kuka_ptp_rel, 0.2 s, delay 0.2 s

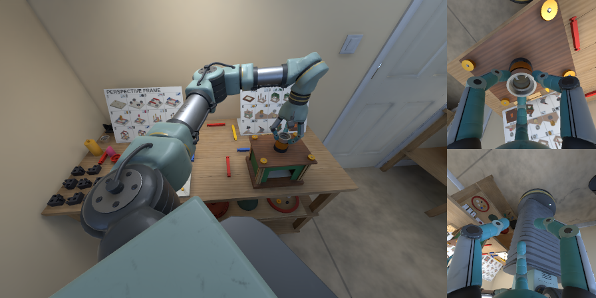R joints 4 124 -8 108 -68 89 -19, 336 -428 322, 0 29 -96, -100 0 0, 49, tips 0 -33 147, 28 16 147, -28 16 146. L joints 96 41 -86 87 -127 121 151, 548 252 227, 0 0 -100, -82 57 0, 41, tips 0 28 146, 24 -14 146, -25 -14 146. Torso joints 330. Base. Head 50 45. Camera 77 61 608, 45 54 -71, 77 -64 0

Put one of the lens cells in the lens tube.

R: GRIP(49.4)
L: PTP_REL {A1 -0.62, A2 0.01, A3 0.13, A4 0.20, A5 -0.17, A6 -0.45, A7 0.40}
L: GRIP(27.5)
L: SET_thumb({thumb_x 0.0, thumb_y 6.1, thumb_z 2.0})
L: SET_index({index_x 7.0, index_y -5.5, index_z 3.2})
L: SET_middle({middle_x -7.7, middle_y -4.1, middle_z 4.1})
